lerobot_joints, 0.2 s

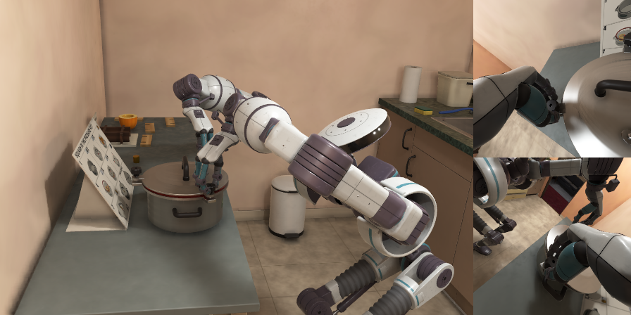R joints 43 105 25 110 146 -87 -58, 536 -396 178, 1 1 -100, 3 100 1, 28, tips 22 34 154, 34 83 155, 9 82 155. L joints 166 15 -87 109 92 -109 118, 625 -112 180, 0 -2 -100, -88 -47 1, 28, tips 21 -33 154, 34 -80 155, 9 -82 156. Torso joints 158. Base. Camera 1144 1121 762, -42 -84 -34, -90 43 4
{"right_j1.pos": 43.0, "right_j2.pos": 105.0, "right_j3.pos": 24.5, "right_j4.pos": 109.7, "right_j5.pos": 145.7, "right_j6.pos": -87.4, "right_j7.pos": -57.8, "right_grip.pos": 23, "right_thumb_x.pos": 21.8, "right_thumb_y.pos": 34.3, "right_thumb_z.pos": 154.0, "right_index_x.pos": 34.1, "right_index_y.pos": 82.7, "right_index_z.pos": 155.2, "right_middle_x.pos": 9.1, "right_middle_y.pos": 82.3, "right_middle_z.pos": 154.8, "left_j1.pos": 166.3, "left_j2.pos": 14.7, "left_j3.pos": -86.8, "left_j4.pos": 108.9, "left_j5.pos": 92.4, "left_j6.pos": -108.8, "left_j7.pos": 118.2, "left_grip.pos": 24, "left_thumb_x.pos": 20.7, "left_thumb_y.pos": -32.5, "left_thumb_z.pos": 153.6, "left_index_x.pos": 34.1, "left_index_y.pos": -80.3, "left_index_z.pos": 155.4, "left_middle_x.pos": 9.2, "left_middle_y.pos": -81.8, "left_middle_z.pos": 155.6, "t1.pos": 157.7, "forward.pos": 0.0, "left.pos": 0.0, "turn_left.pos": 0.0}

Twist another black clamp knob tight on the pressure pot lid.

{"right_j1.pos": 45.4, "right_j2.pos": 104.0, "right_j3.pos": 23.3, "right_j4.pos": 110.9, "right_j5.pos": 143.4, "right_j6.pos": -86.0, "right_j7.pos": -52.3, "right_grip.pos": 11, "right_thumb_x.pos": 21.8, "right_thumb_y.pos": 40.3, "right_thumb_z.pos": 152.0, "right_index_x.pos": 33.1, "right_index_y.pos": 79.7, "right_index_z.pos": 154.2, "right_middle_x.pos": 9.1, "right_middle_y.pos": 81.3, "right_middle_z.pos": 153.8, "left_j1.pos": 165.8, "left_j2.pos": 15.4, "left_j3.pos": -86.1, "left_j4.pos": 109.9, "left_j5.pos": 90.9, "left_j6.pos": -107.6, "left_j7.pos": 114.2, "left_grip.pos": 11, "left_thumb_x.pos": 21.7, "left_thumb_y.pos": -39.5, "left_thumb_z.pos": 152.6, "left_index_x.pos": 33.1, "left_index_y.pos": -76.3, "left_index_z.pos": 154.4, "left_middle_x.pos": 9.2, "left_middle_y.pos": -77.8, "left_middle_z.pos": 153.6, "t1.pos": 157.5, "forward.pos": 0.1, "left.pos": 0.1, "turn_left.pos": 0.0}
